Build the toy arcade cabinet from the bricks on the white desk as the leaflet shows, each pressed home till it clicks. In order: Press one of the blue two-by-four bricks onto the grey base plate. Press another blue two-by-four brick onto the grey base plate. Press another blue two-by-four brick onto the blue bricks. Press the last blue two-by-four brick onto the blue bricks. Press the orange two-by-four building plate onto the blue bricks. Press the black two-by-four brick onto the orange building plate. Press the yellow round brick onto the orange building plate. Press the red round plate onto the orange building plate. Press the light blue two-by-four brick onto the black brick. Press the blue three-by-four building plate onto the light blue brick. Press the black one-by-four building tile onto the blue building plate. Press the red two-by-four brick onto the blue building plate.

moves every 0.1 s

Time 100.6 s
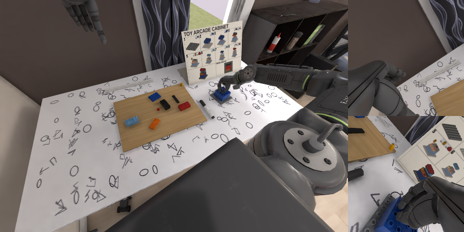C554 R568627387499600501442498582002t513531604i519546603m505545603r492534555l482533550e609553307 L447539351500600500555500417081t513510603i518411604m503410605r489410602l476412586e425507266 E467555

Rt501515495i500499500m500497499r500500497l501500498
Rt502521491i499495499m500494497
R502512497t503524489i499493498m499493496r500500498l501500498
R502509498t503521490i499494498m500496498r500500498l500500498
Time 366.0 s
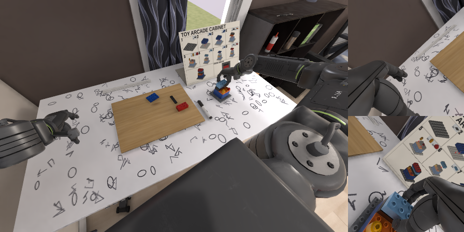C555 R570623397499600501442498582030t514517604i521559605m506561606r492536547l482535543e604553312 L417595305493599516540517410081t512508604i520414605m505413605r491466555l482467550e380535222 E467555

Rt499490500i499511500m500511499r500499503l500499504
Rt499492500m499507499r500497504
Rt499496500r500499505
Rt499499500l501499503
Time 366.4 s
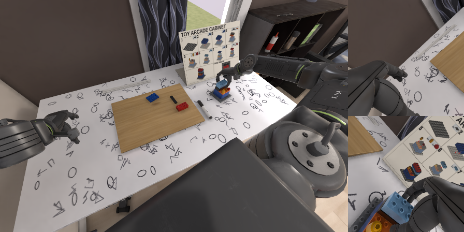C555 R570623397499600501442498582049t513508604i520569605m505570605r492533552l482534546e604553312 L417595305493599516540517410081t512508604i520414605m505413605r491466555l482467550e380535222 E467555

Rr500500503l501499503
R499497499t500501500
R499496499r500500501
R499492499r500500501l500500501
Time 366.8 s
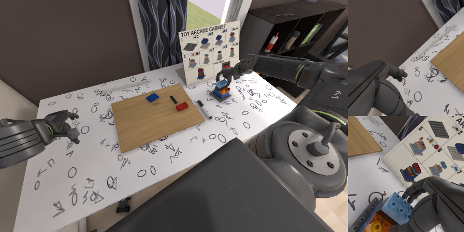C555 R569623397499600501442498582049t513509604i520570605m505570605r492533555l482533549e604553312 L417595305493599516540517410081t512508604i520414605m505413605r491466555l482467550e380535222 E467555

R499488499
R499484499
R500483499
R500485499
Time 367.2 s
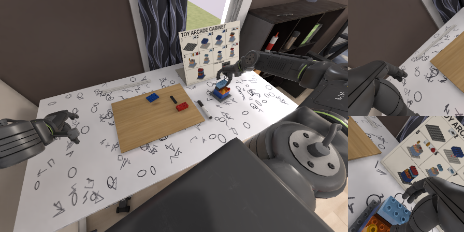C555 R569619397499600502442498582049t513509604i520570605m505570605r492533555l482533550e605553311 L417595305493599516540517410081t512508604i520414605m505413605r491466555l482467550e380535222 E467555

hold
hold
hold
hold
R499499499500501500500t500505500i500495500m500495500
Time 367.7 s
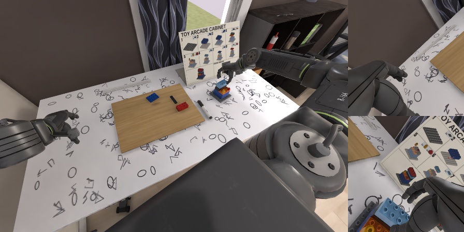C555 R569617397499600501442498582048t513509604i520570605m505570605r492533555l482533550e605552310 L417595305493599516540517410081t512508604i520414605m505413605r491466555l482467550e380535222 E467555

R499499498500502500500t500511500i500489500m500490500
R500499498499503500500t500512500i500488500m500488500
R500499498499503499500t500511500i500488500m500488500
R500499498499504499500t500510500i500488500m500488500
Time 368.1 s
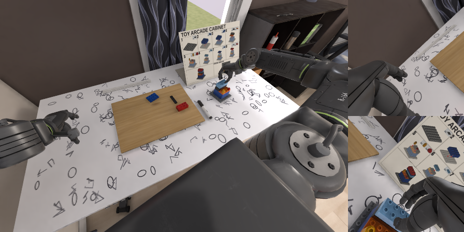C555 R569617397499600500445499583021t513522605i520555605m505556605r492533555l482533550e606552310 L417595305493599516540517410081t512508604i520414605m505413605r491466555l482467550e380535222 E467555

R500499499499504499500t500510500i500494500m500493500
R500498499499504499500t500503500i500495500m500495500
Rt500504500m500497500
R499500499500502499500t501509497i499495498m500495498r500500499l500500499
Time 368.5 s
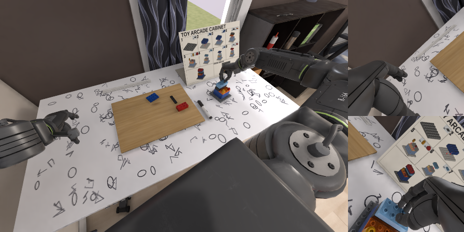C555 R569616397500600499448501586007t513529605i520548605m505549605r492533555l482533550e606552310 L417595305493599516540517410081t512508604i520414605m505413605r491466555l482467550e380535222 E467555

R500503499t500502500i500499500m500499500r499500500l500501500
R500504499t501508497i499495498m500496498r500500499
R501505499t502517493i498491497m499492496r500500498l500500498
R500505499t499497501i500502501m500501501r500500501l500499500
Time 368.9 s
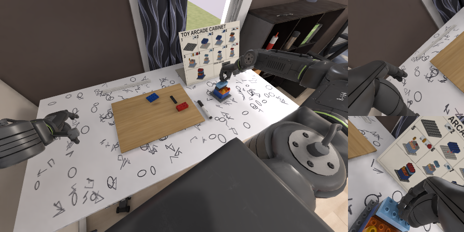C555 R570618397501600500449501586000t513538602i519544604m505543603r492533554l482533549e605552311 L417595305493599516540517410081t512508604i520414605m505413605r491466555l482467550e380535222 E467555

R500506498r500500501
R500509498l500500501
R500512499i501505502
R500514499i502505502m500503501
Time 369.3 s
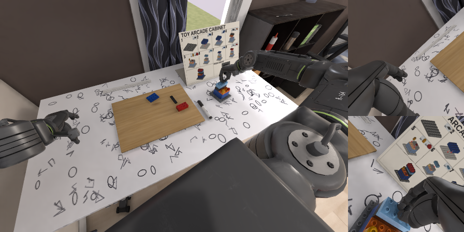C554 R569619398500600500449500586000t512534603i519544604m505546604r492533555l482533550e605553312 L417595306493598516540517410081t512508604i520414605m505413605r491466555l482467550e381536223 E467555

R500516499t501496501i502506502
R500515499t501496502i502507502m500504502
Rt501496502m501504502
Rt502495502i503509503m501504502
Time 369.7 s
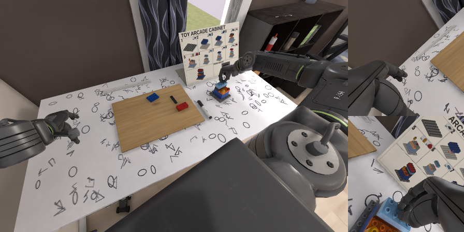C554 R569619399500600501449500586000t511534604i519544604m505546604r492533555l482533550e605553313 L417595306493598516540517410081t512508604i520414605m505413605r491466555l482467550e381536224 E467555

Ri503509503m501504502
Rt503493502i503510503m501505502
hold
R501513499t503493502i502511503m500505503
R502510499t504492502i502512503m500505503
R502506499i503513504
R501501499t505491502
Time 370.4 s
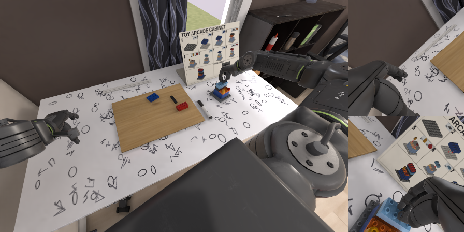C554 R569619398501600500449500586003t512531605i520545605m505547605r492533555l482533550e605553312 L417595306493598516540517410081t512508604i520414605m505413605r491466555l482467550e381536223 E467555

R501497499i503513504m500506503
R501494500t501499500i502513503
R501493500t498504499
R500493499t497505499i499495499m500502501
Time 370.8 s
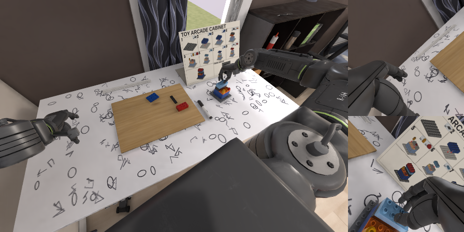C555 R570617397501600499449501586015t514528605i522558608m505552607r492533555l482533550e605552310 L417595305493599516540517410081t512508604i520414605m505413605r491466555l482467550e380535222 E467555

Rt498504499i498491498m500497499
Ri498491497m500496498
Ri499496498m500496498
hold
R500498499t500497500i500503500m500503500
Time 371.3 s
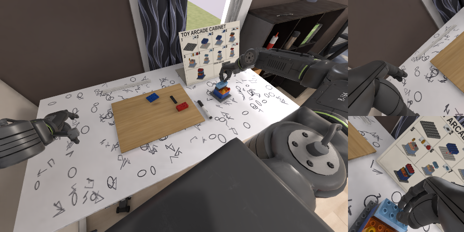C555 R569617397501600499449501586005t513531604i520548605m505548605r492533555l482533550e605552310 L417595305493599516540517410081t512508604i520414605m505413605r491466555l482467550e380535222 E467555

R500494499t500491500i500509500m500509500
R498490500t500486500i500514500m500514500
R490487499t500483500i500517500m500516500
R480486497t500482500i500517500m500517500
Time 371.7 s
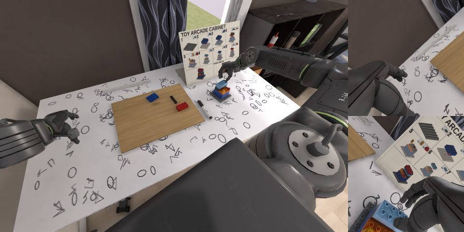C555 R569614397501600500449501586032t513517605i520562605m505562605r492533555l482533550e606552310 L417595305493599516540517410081t512508604i520414605m505413605r491466555l482467550e380535222 E467555

R467490495t500486500i500513500m500513500
R457496494500499500500
R448502494500498500500
R442504494500497500500
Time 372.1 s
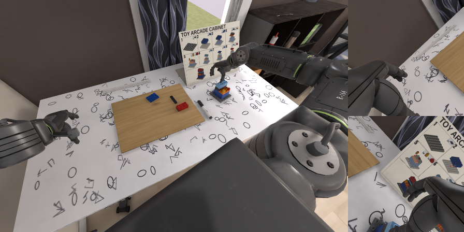C555 R556613396501600500448501586058t513504605i520575605m505575605r492533555l482533550e604552313 L417595305493599516540517410081t512508604i520414605m505413605r491466555l482467550e380535222 E467555

R437506494500496501500
R435506493500495501500
R435507493500495501500e473497529
R435508492500495500500
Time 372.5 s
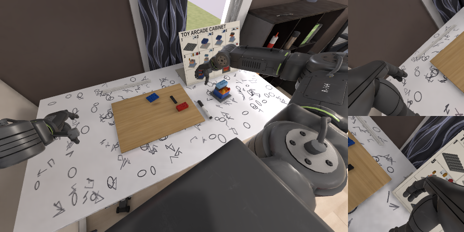C555 R535615394500600499444501583059t513503605i520575605m505575605r492533555l482533550e596551321 L417595305493599516540517410081t512508604i520414605m505413605r491466555l482467550e381535222 E467555

R434506492500495500500
R433505491500494500500e463497529 Le501500501
R433504492501494500500
R434504493501494500500
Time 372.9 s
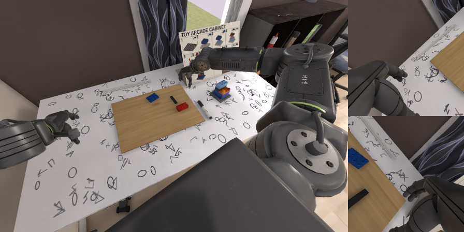C555 R513617392501600499439501579059t513503605i520575605m505575605r492533555l482533550e585550331 L417595305493599516540517410081t512508604i520414605m505413605r491466555l482467550e381535222 E467555

R435504493501495501500
R437505493500496501500
R440504494500496501500e453501520
R444505495
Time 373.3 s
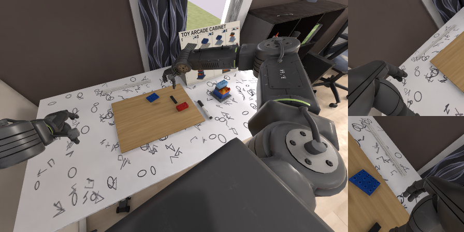C555 R492619390501600499435501576059t513503605i520575605m505575605r492533555l482533550e570551338 L417595305493599516540517410081t512508604i520414605m505413605r491466555l482467550e381535222 E467555

R449505495501497500500
R454507496
R463512495
R472518495
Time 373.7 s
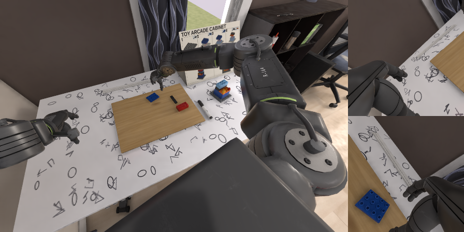C555 R476622389501600499433501574059t513503605i520575605m505575605r492533555l482533550e556552342 L417595305493599516540517410081t512508604i520414605m505413605r491466555l482467550e381535222 E467555

R483524496
R491526498
R497524498
R500519498
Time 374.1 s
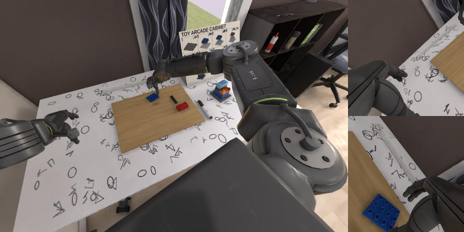C555 R472630388501600500433501574059t513503605i520575605m505575605r492533555l482533550e551557342 L417595305493599516540517410081t512508604i520414605m505413605r491466555l482467550e381535222 E467555

R501514498
R501510499
R501506500
hold
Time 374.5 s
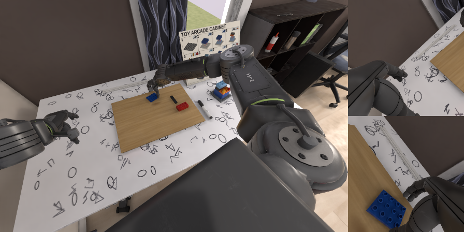C555 R472634388501600500433501574059t513503605i520575605m505575605r492533555l482533550e550559342 L417595305493599516540517410081t512508604i520414605m505413605r491466555l482467550e381535222 E467555

hold
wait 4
R501499499
Re497497501
hold
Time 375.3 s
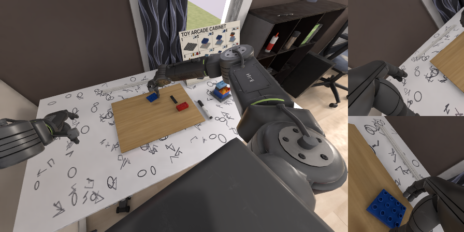C555 R472634388501600500433501574059t513503605i520575605m505575605r492533555l482533550e550559342 L417594305493599516540517410081t512508604i520414605m505413605r491466555l482467550e381535222 E467555

hold
hold
hold
R501503499t500502500i500498500m500498500
R501506498t500508500i500495500m500496499
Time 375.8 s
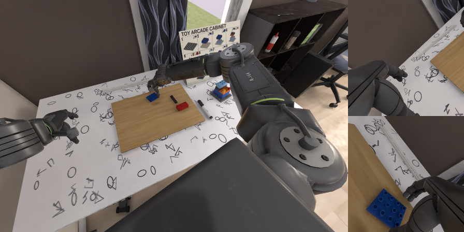C555 R472634388501600500433501574057t513504605i520574605m505574605r492533555l482533550e550558342 L417594305493599516540517410081t512508604i520414605m505413605r491466555l482467550e381535221 E467555

R501508498t500502500i500498500m500498500
R501508498
R501507499
R501506499
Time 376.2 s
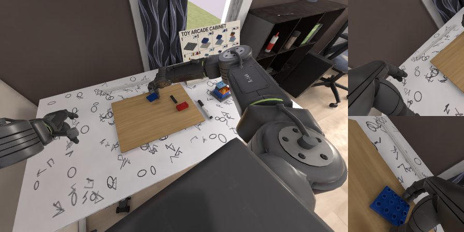C555 R472637388501600500433501574054t513506605i520572605m505573605r492533555l482533550e549559342 L417594305493599516540517410081t512508604i520414605m505413605r491466555l482467550e381535221 E467555

hold
hold
hold
Rt500502500i500497500m500497500
Rt500504500i500494500m500495500
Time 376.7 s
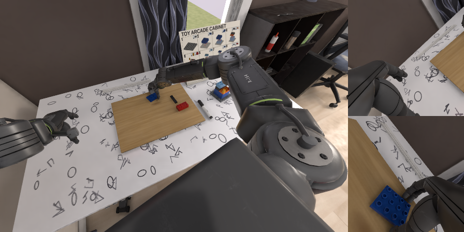C555 R472637388500600500433500574052t513507605i520571605m505572605r492533555l482533550e549560342 L417594305493599516540517410081t512508604i520414605m505413605r491466555l482467550e381535222 E467555

R501501499499500500500
Rt500505500i500495500m500495500
Ri500495500m500495500
Rt500499500i500500501
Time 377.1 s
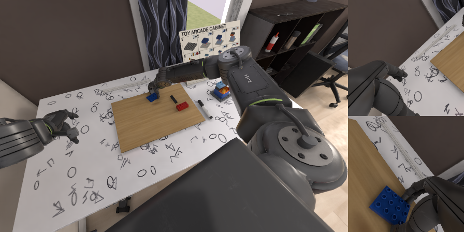C555 R472637388500600500433500574045t512509605i520566605m505567605r492533555l482533550e549560342 L417594305493599516540517410081t512508604i520414605m505413605r491466555l482467550e381535222 E467555

Rt500499500i500501500m500495500
Rt500502500i500499500m500500501
Rt500507500i500497500m500501500r500501499l500500499
Ri500497500r500500498l500500498
Rm500499500r500500497
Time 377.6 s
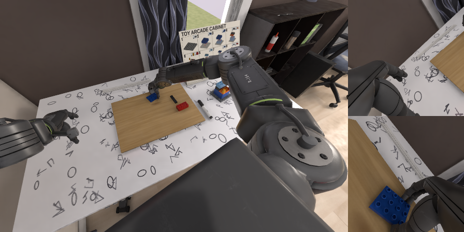C555 R472637388500600500433500574045t512509605i520566606m505567605r492534554l482533548e549560342 L417594305493599516540517410081t512508604i520414605m505413605r491466555l482467550e381535222 E467555

Rl501500498
Rl501501498
Rr500501499
hold
R502501499
R503502500
R507502502500501500500
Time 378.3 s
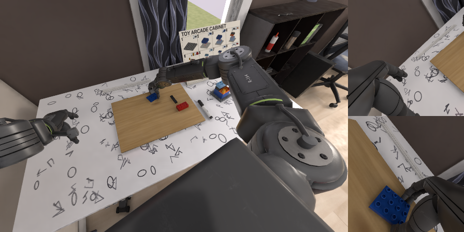C555 R472637388500600500433500574044t512510605i520566606m506567605r492534552l483534546e549560342 L417594305493599516540517410081t512508604i520414605m505413605r491466555l482467550e381535222 E467555

R511501505500502500500
R516501508500504499500
R520501511500506499500
R523501513500508499500
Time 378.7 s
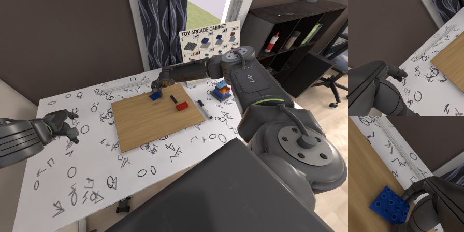C555 R477637391500600500436500577044t512510605i521566606m506567605r492534552l483534546e552560342 L417594305493599516540517410081t512508604i520414605m505413605r491466555l482467550e381535222 E467555

R525502515500509500500
R528503516500510500500
R530503516500511500500e510499498
R531503515499512499500
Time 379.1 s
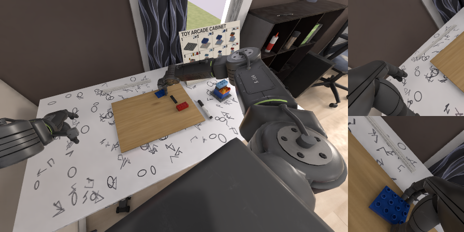C555 R485638396500600500445500584044t512509605i521566606m506567605r492534552l483534546e556561342 L417594305493599516540517410081t512508604i520414605m505413605r491466555l482467550e381535222 E467555

R532503514499512499500
R532503513499511499500
R532502511500510499500t501505500r500500499
R532502509500508499500
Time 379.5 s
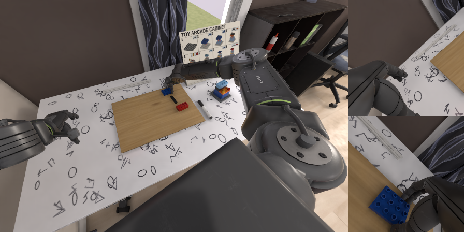C555 R495638401500600500456500590044t513509605i521566606m506567605r492534551l483534546e560560341 L417595305493599516540517410081t512508604i520414605m505413605r491466555l482467550e381535222 E467555

R533502507500506499500
R534502504
R534501500
R533501497
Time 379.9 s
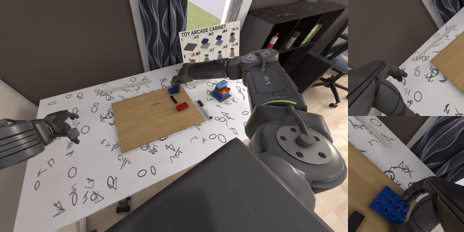C555 R505638402500600500459500591044t513510605i521567606m506567605r492534551l483534546e567560339 L417595305493599516540517410081t512508604i520414605m505413605r491466555l482467550e381535222 E467555

R531501495499501500500
R529501495
R526502495
R523501495
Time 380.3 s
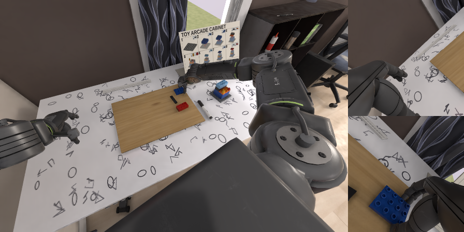C555 R514638401500600500460500592044t513510605i520567606m506567605r492534551l483534546e574559336 L417595305493599516540517410081t512508604i520414605m505413605r491466555l482467550e381535222 E467555

R521501495
R518501496e509496496
R515501496
R511501497
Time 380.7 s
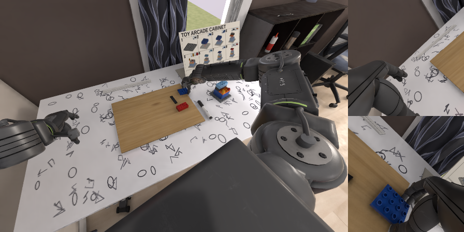C555 R520638400500600499460500592044t513510605i521567606m505567605r492534551l483534546e578558334 L417595305493599516540517410081t512508604i520414605m505413605r491466555l482467550e381535222 E467555

R509501497
R507501497
Ri499495499m500498499
R502501498t500503499
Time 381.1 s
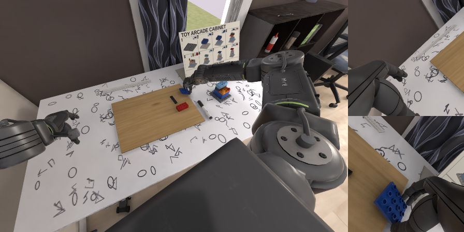C555 R522639399500600499460501592041t513512605i520567605m505565605r492534551l483534546e579558333 L417595305493599516540517410081t512508604i520414605m505413605r491466555l482467550e381535222 E467555

Ri499494500m500498500
hold
Rt499503500
Rt500504500i500496499
R501500499
R502500500
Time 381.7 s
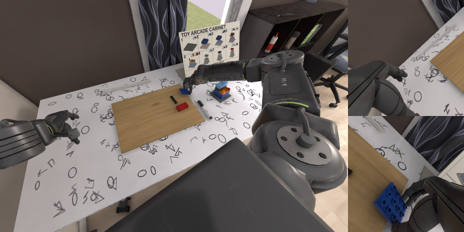C555 R522639399500600499460501592039t512513604i520566605m505563605r492534551l483534546e579558333 L417595305493599516540517410081t512508604i520414605m505413605r491466555l482467550e381535222 E467555

hold
hold
R501499499
hold
hold
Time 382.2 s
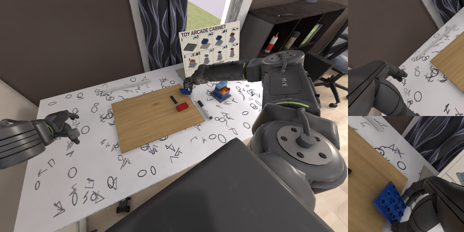C555 R522639399500600499460501592038t513513604i520565605m505563605r492534551l483534546e580558333 L417595305493599516540517410081t512508604i520414605m505413605r491466555l482467550e381535222 E467555

Rt499504500i499495500m500499500
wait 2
Rt500502500i500498500
Rt501500500i500501500m500501500
Rt500499500m500502500
Rt500498500i500502500m500503500
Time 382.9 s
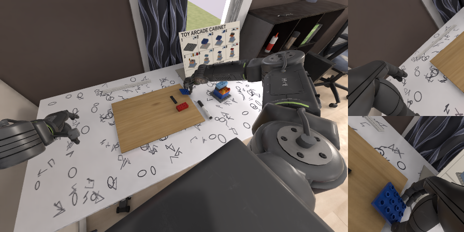C555 R522639399500600499460501592039t513513605i520566606m505563605r492534551l483534546e580558333 L417595305493599516540517410081t512508604i520414605m505413605r491466555l482467550e381535222 E467555

Rt500497500i500502500m500503500
Rt500496500i500503500m500503500
Rt500491500i500507500m500509500r500500502l500500501
Rl500499502
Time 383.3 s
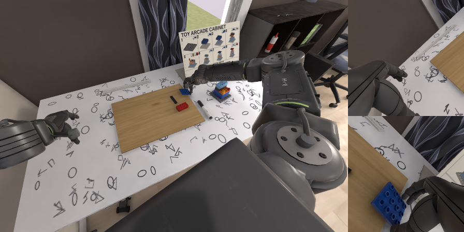C555 R522639399500600499460501592049t513508605i520570606m505568605r492534551l482534546e580558333 L417595305493599516540517410081t512508604i520414605m505413605r491466555l482467550e381535222 E467555

Rt500496500m500506500r500500503l500499503
hold
Rt500501500
Rr500500501l500500501
hold
hold
Rr500500501
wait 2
R500500498t500502500m500499500
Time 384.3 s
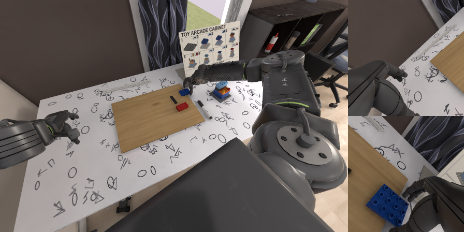C555 R522639399500600499460501592057t513504605i520574606m505574605r492534556l482533550e580558333 L417595305493599516540517410081t512508604i520414605m505413605r491466555l482467550e381535222 E467555

R499501498t500509500i499496500m500495500r500500499l500500499
R499502498t500502500i500499500m500499500r499500500l500500501
R499502498t501510500i500495500m500494500r500500499l500500499
Rt500497500i500501500m500501500r500500501l500500501
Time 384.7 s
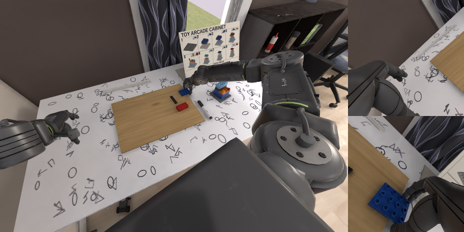C555 R522640399500600499460501592046t513511605i520570606m505570605r492534555l482533550e579558333 L417595305493599516540517410081t512508604i520414605m505413605r491466555l482467550e381535222 E467555

Ri500501500
Rt500495500
hold
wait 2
Rt500504500i500496500m500495500
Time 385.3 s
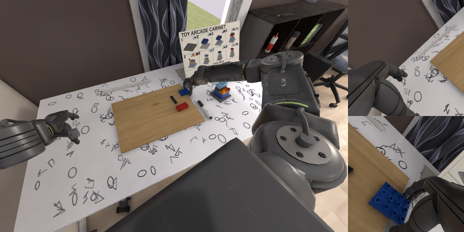C555 R522640399500600499460501592053t513507605i520572606m505572605r492534556l482533551e579558333 L417595305493599516540517410081t512508604i520414605m505413605r491466555l482467550e381535222 E467555

hold
Ri500496500m500495500
Rt500504500i500495500m500495500
Rt500499500i500495500m500501500
